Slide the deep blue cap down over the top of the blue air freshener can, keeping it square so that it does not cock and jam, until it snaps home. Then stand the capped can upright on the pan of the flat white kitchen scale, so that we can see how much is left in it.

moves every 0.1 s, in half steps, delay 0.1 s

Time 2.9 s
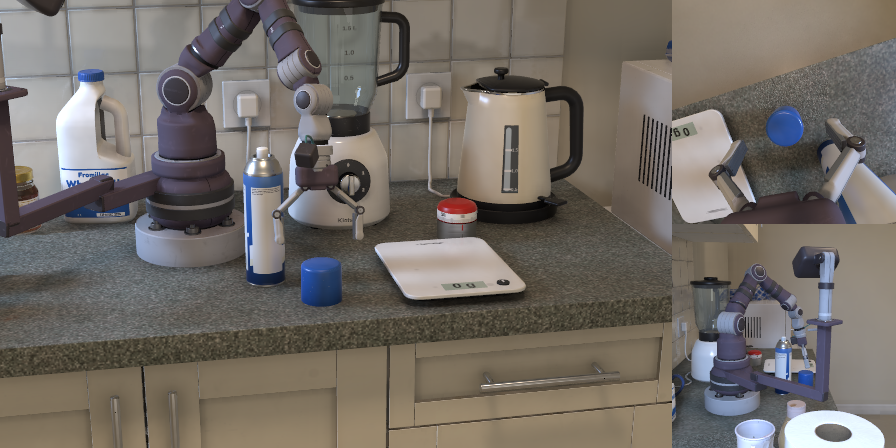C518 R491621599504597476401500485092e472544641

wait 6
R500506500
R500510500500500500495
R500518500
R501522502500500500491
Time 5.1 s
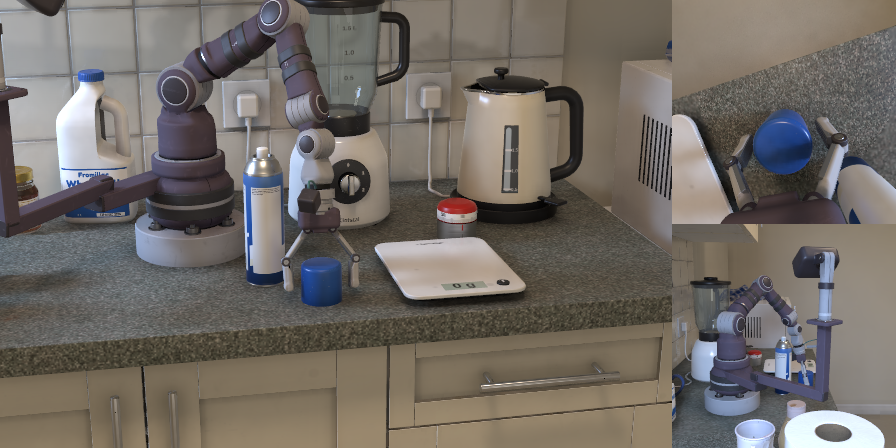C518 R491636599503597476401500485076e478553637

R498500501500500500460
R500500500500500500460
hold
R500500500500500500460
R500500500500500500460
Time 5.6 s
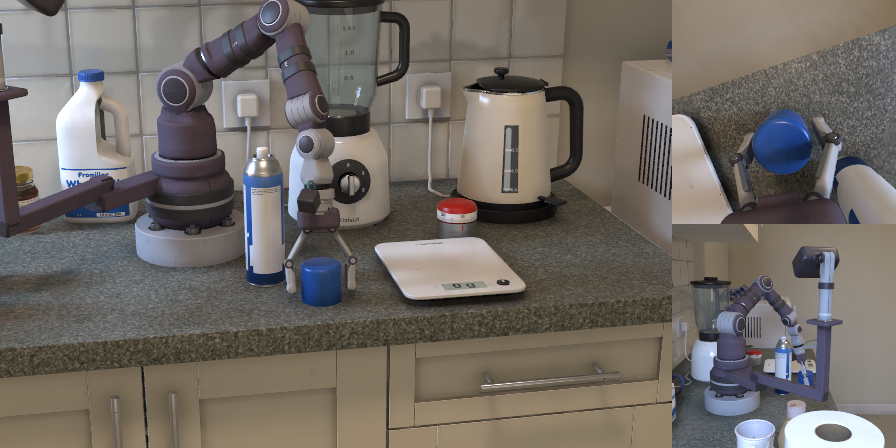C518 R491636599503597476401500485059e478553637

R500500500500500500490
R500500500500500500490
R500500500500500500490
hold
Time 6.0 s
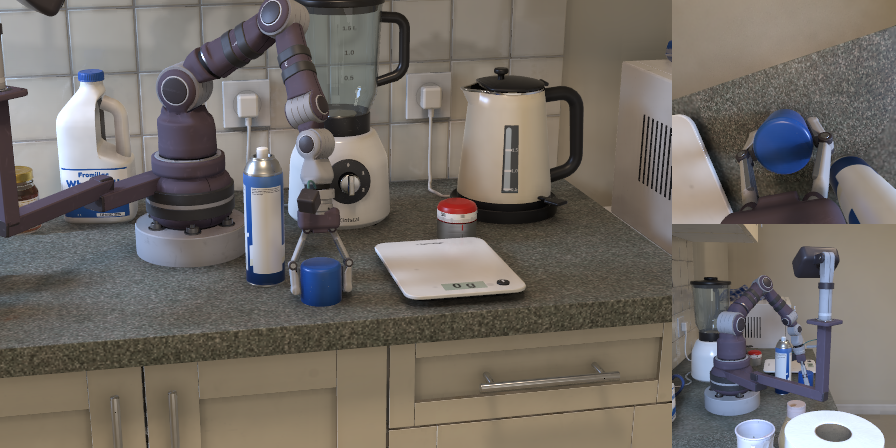C518 R491636599503597476401500485056e478553637

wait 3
R501486502
R501472502
R500458500
R499452498
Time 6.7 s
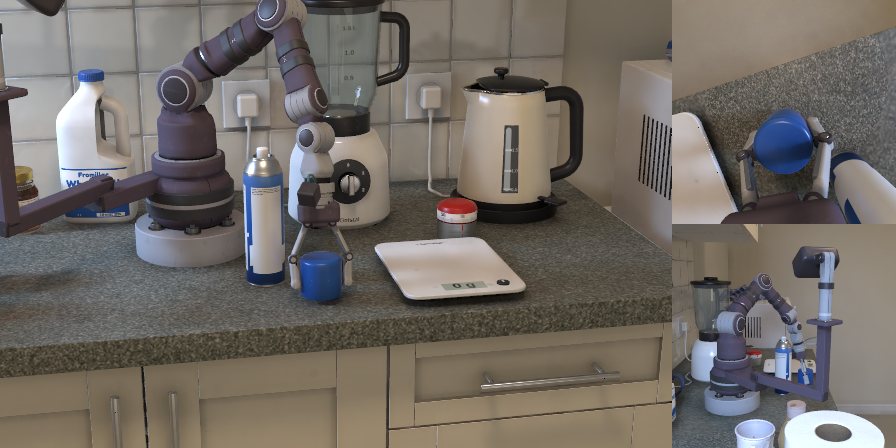C518 R491632599503597476401500485056e477550638

R499444498
R498436501
R498430501
R499426502e467466522
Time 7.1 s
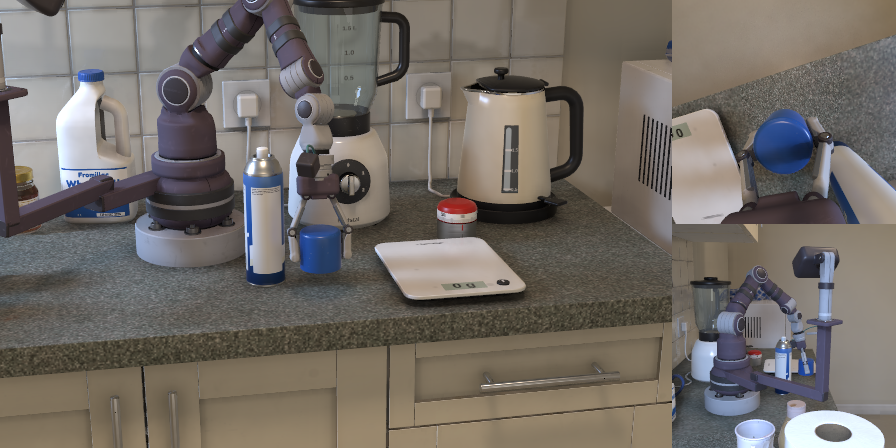C518 R491621599503597476401500485056e471543641

R499424502500498500500
R495422506500492500500
R493422506500484500500
R492422507500474500500
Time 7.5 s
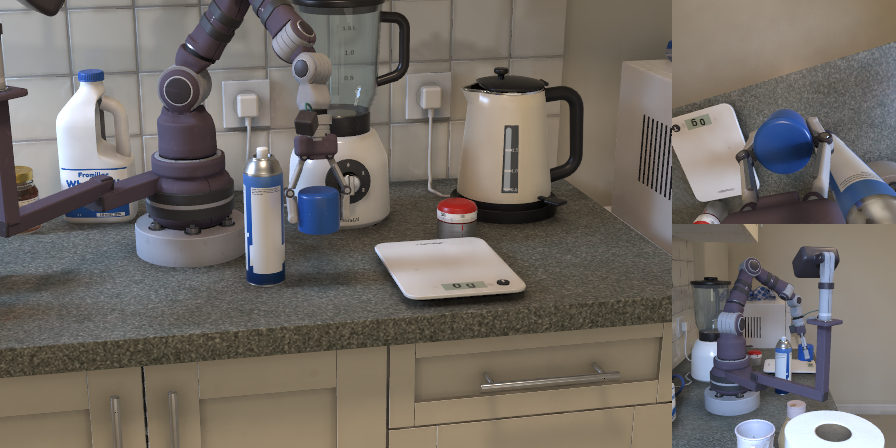C518 R490607600505597476402500480056e464537645

R490422507500468500500
R488426510500464500500
R485430513501462502500
R484434515501462502500
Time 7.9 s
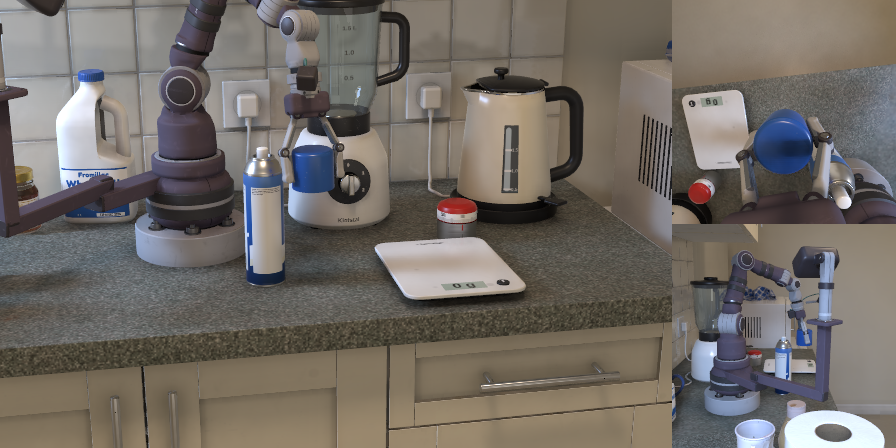C518 R488594602510597477408500461056e454533647

R480442518500462500500
R479450521500462500500
R474460525500462500500
R470468526501462502500
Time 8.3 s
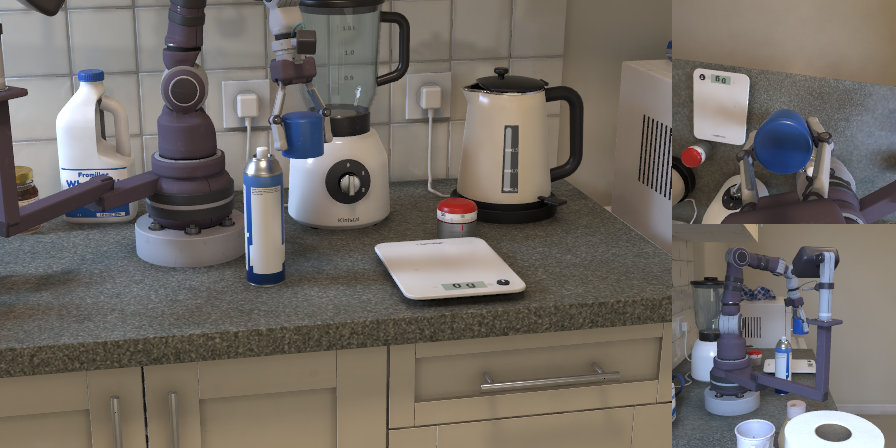C518 R485585605515597480420500441056e444531647

R470476526501462502500
R470484526499462502500
R470492526498464501500
R473498527500464500500
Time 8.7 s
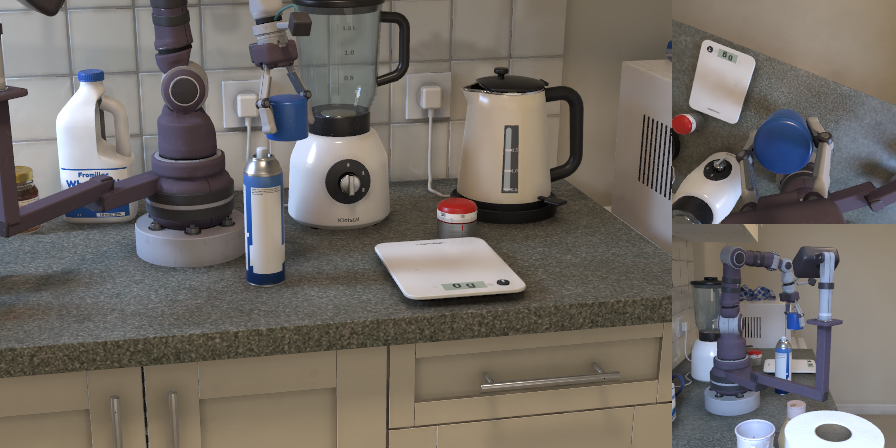C518 R479581610519597484435500424056e434532647

R474504525500466500500
R476508524501468502500
R477512521501470502500
R480514518501470502500e472510498
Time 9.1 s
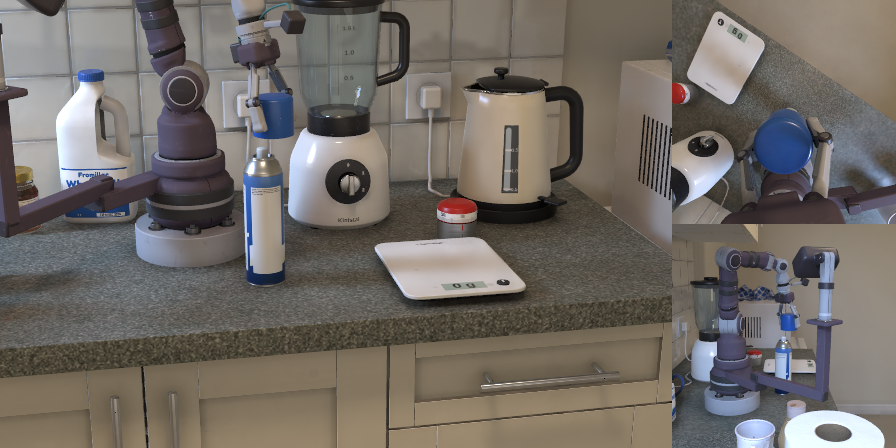C518 R475582614521597488452500412056e427533648

R485516513500472500500
R488516510500474500500
R492516507500482500500
R493516506500488500500
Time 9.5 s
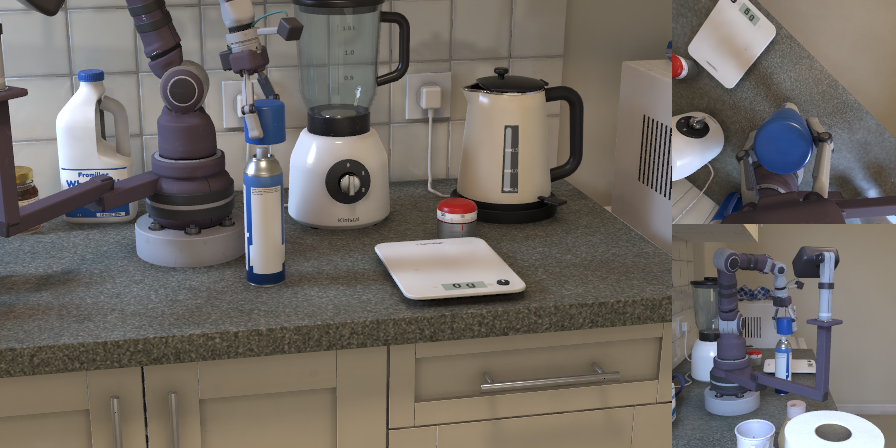C518 R473585616523597491466500406056e424534647

R495516504
R497514503
hold
hold
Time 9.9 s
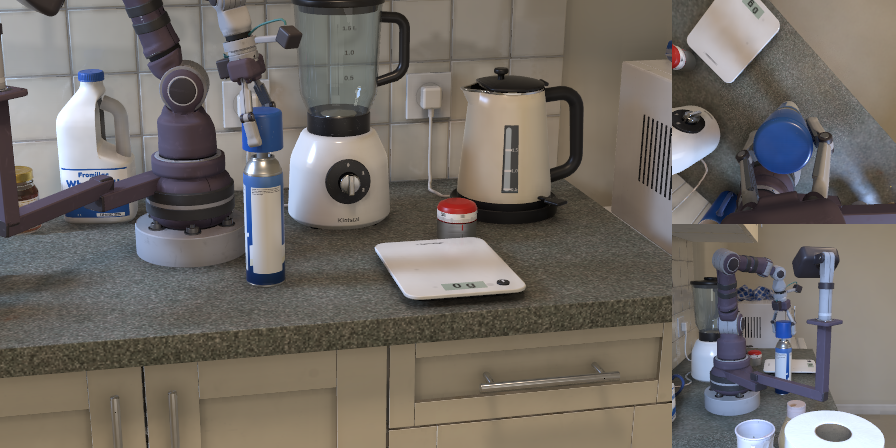C518 R472588617523597492468500405056e423535647

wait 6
R500504500
R501506498
R499510498
R500512500
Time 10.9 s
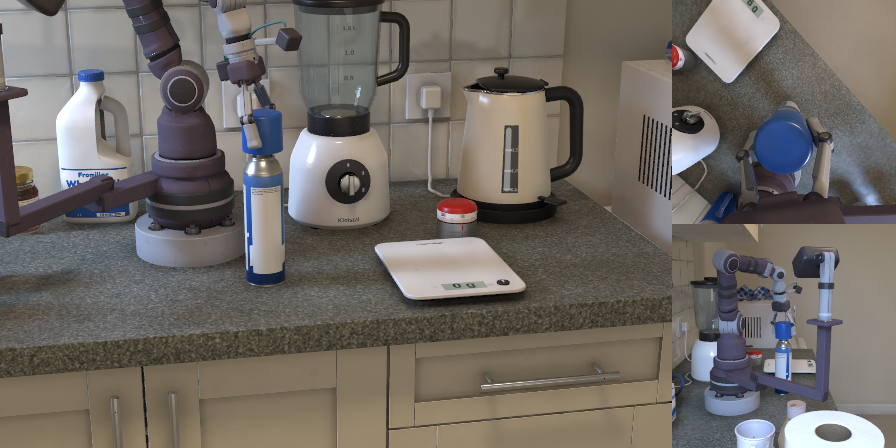C518 R472588617523597492468500405056e423535647

R500514500
R500516500
R500516500
R500516500
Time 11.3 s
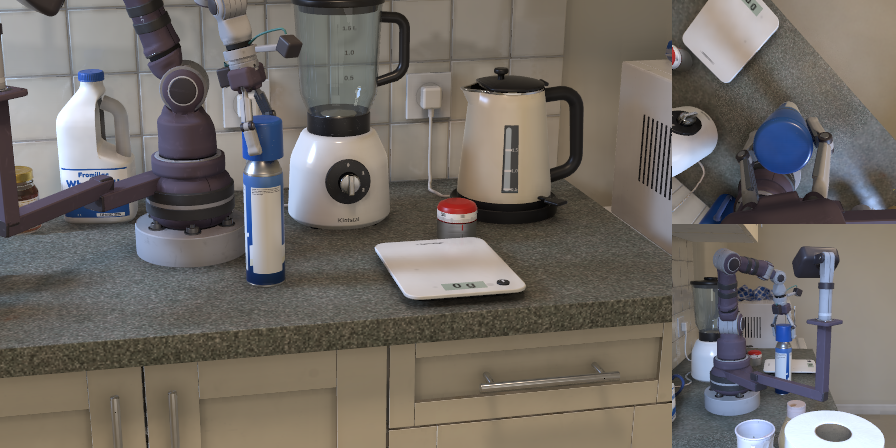C518 R472591617523597492468500405056e423535647

R500516500
R500514500
R500512500
R500510500
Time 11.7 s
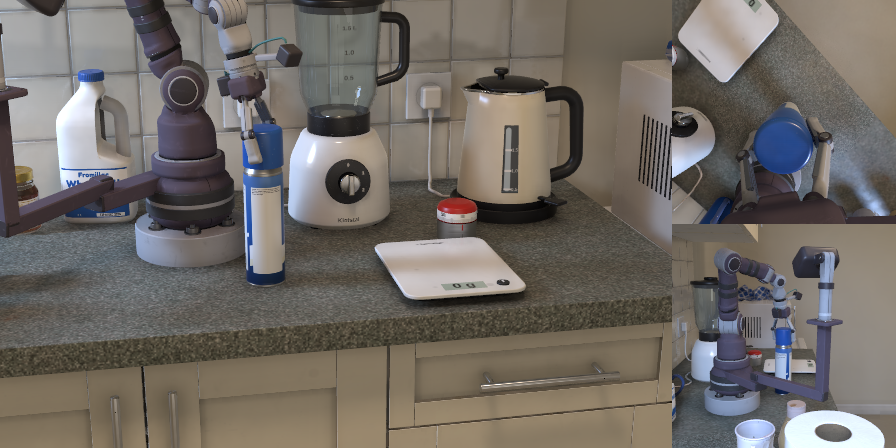C518 R472594617523597492468500405056e424534646

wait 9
R500502500
R500504500
hold
R499506498
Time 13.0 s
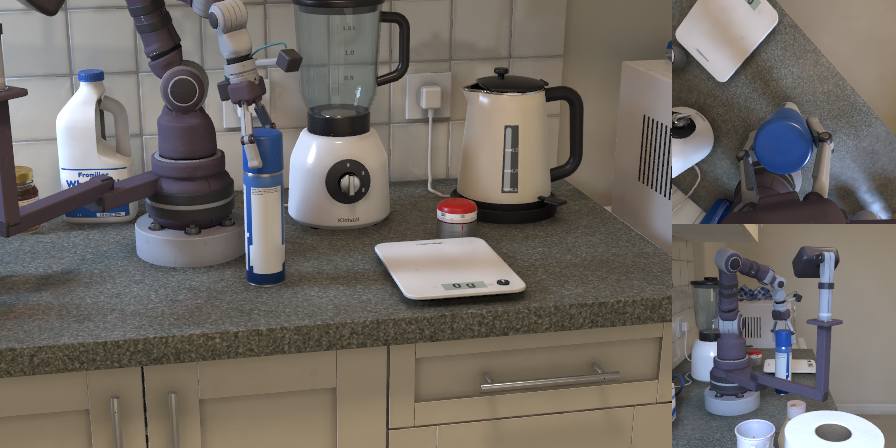C518 R472595617523597492468500405056e424534646

R499510498
R499512498
R498514501
R498516501
R498518499
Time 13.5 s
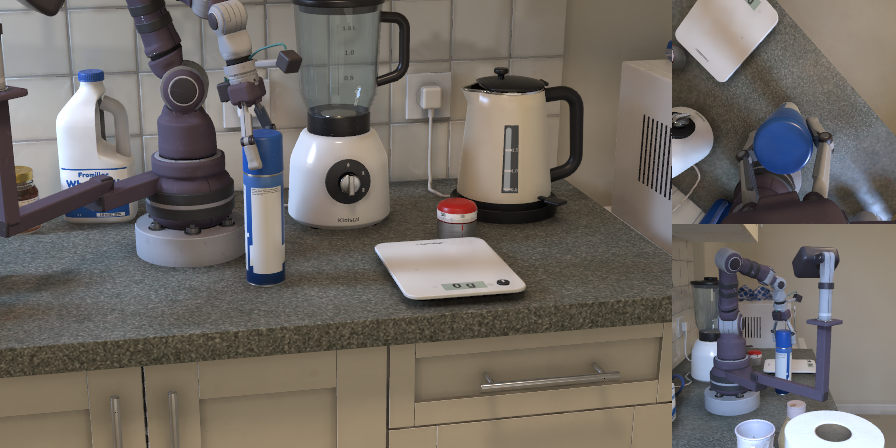C518 R472595617524597492468500405057e424534646

R499518498
R500516500
hold
hold
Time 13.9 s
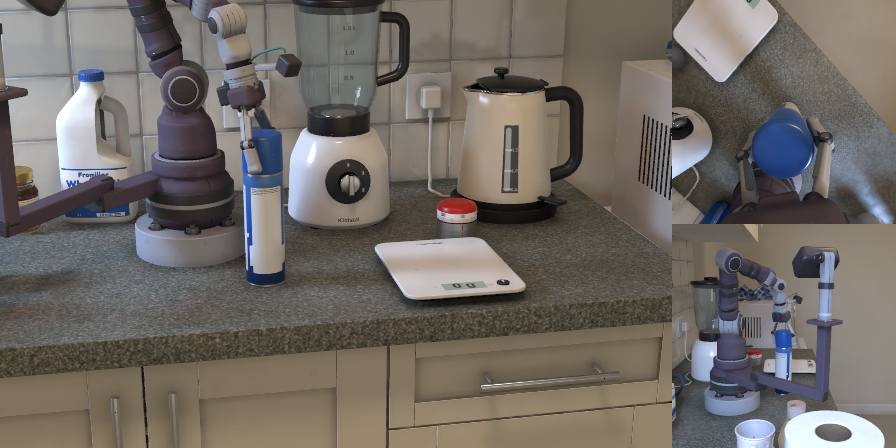C518 R472597617524597492468500405057e425534646

hold
R500506500
R500502500500498500515
hold
hold
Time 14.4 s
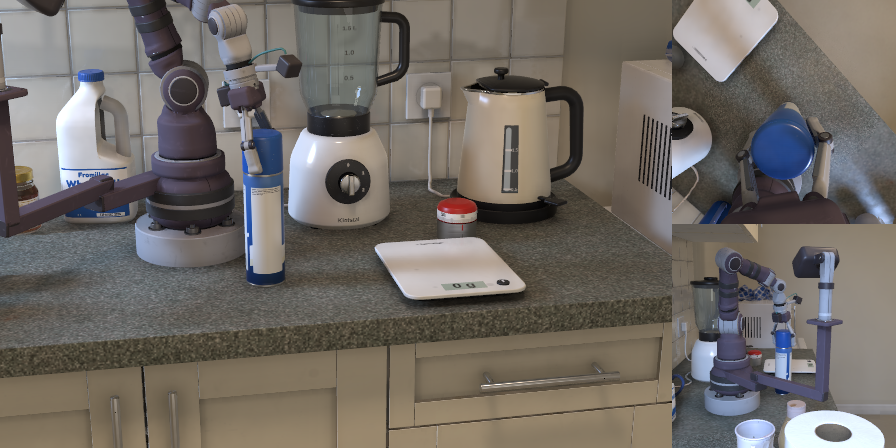C518 R472597617524597492469500405059e425534646

hold
hold
hold
R500498500501502502500
R500492500501502504500
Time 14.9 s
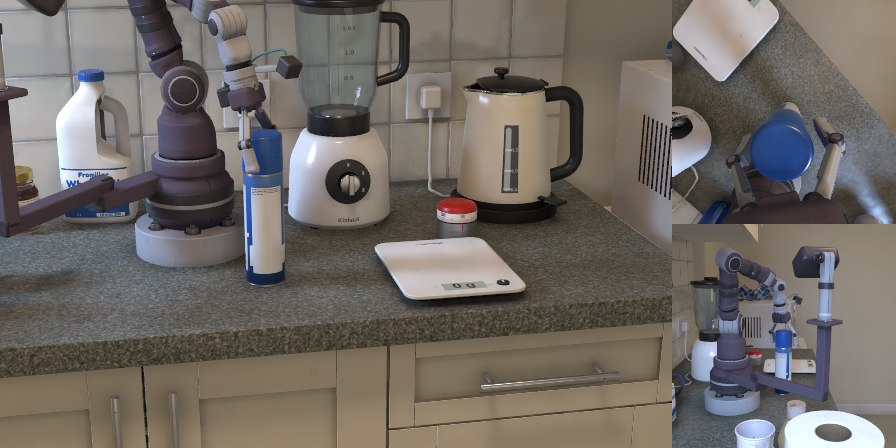C518 R472597617524597492469500405072e425534646

R499482498502500508500
R500472500503500511500
R500464500505500515500
R500460500505500517500
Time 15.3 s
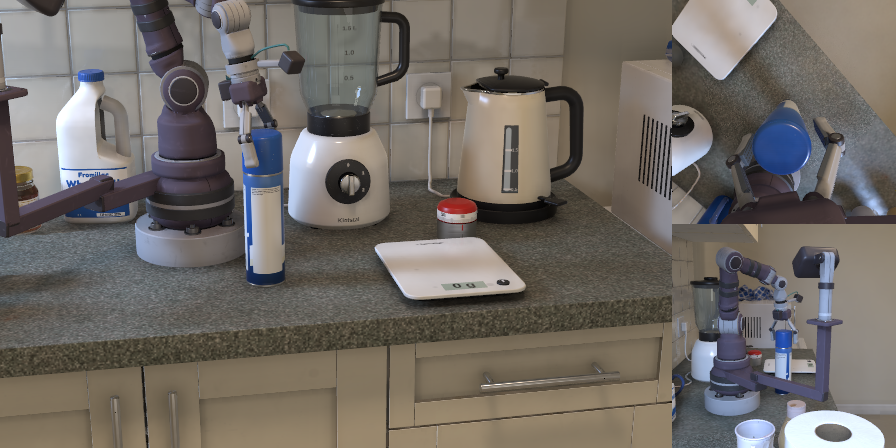C518 R472594616518598494469500405072e427533646

R500458500506500519500
R500458500508500519500
R499460502508500519500
R499466502507500515500
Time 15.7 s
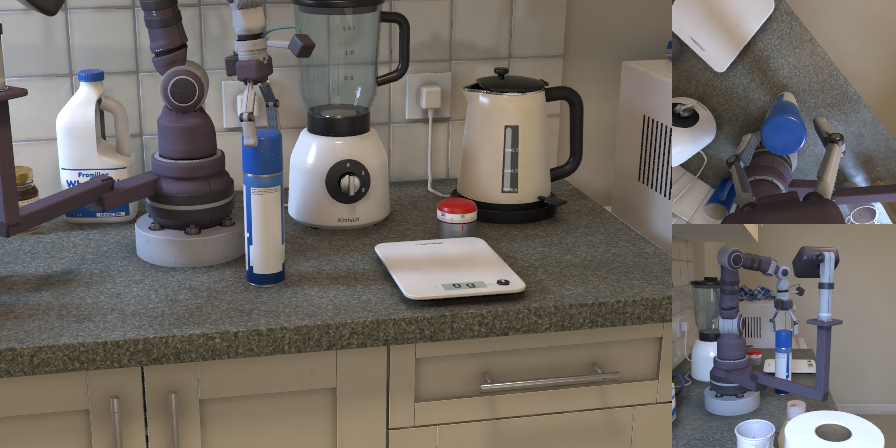C518 R472586616507600497468500405072e433532647

R501472502503500511500
R500484500502500508500
hold
R500498500
